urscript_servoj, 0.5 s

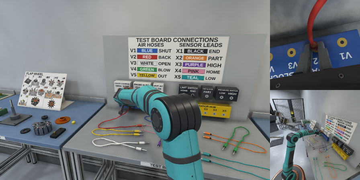R joints -30 18 91 -49 37 67, 895 358 68, 77 -9 -63, 11 99 0, 13. Base. Camera -167 163 563, 93 14 -33, 14 -99 -1
servoj([-0.5166, 0.3103, 1.5807, -0.8519, 0.6494, 1.1670])
rq_move(224)
set_base([0.000, 0.000, 0.0000])

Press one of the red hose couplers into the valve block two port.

servoj([-0.5139, 0.3137, 1.5737, -0.8402, 0.6519, 1.1531])
rq_move(255)
set_base([0.000, 0.000, -0.0001])
